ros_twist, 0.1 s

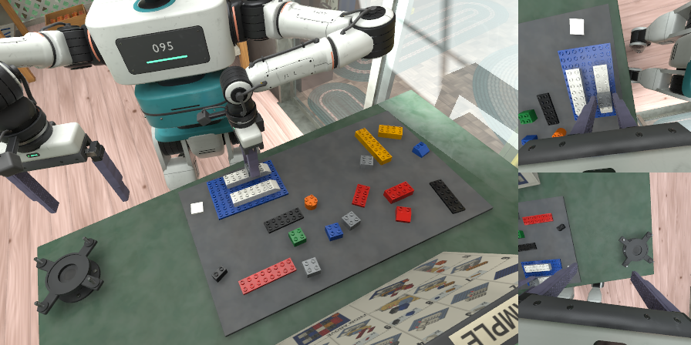R 495 -154 237, 0 0 -100, 0 -100 0, 128. L 323 159 55, 0 0 -100, -97 -23 0, 38. Base. Camera 895 177 718, -64 0 -77, 13 99 -10

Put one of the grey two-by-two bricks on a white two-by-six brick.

right_twist: {linear: {x: 0.000, y: 0.000, z: 0.000}, angular: {x: 0.00, y: 0.00, z: 0.00}}
right_gripper: {position: 0.128}
left_twist: {linear: {x: -0.001, y: 0.000, z: 0.005}, angular: {x: 0.00, y: 0.00, z: 0.00}}
left_gripper: {position: 0.042}
cmd_vel: {linear: {x: 0.000, y: 0.000}, angular: {z: 0.00}}
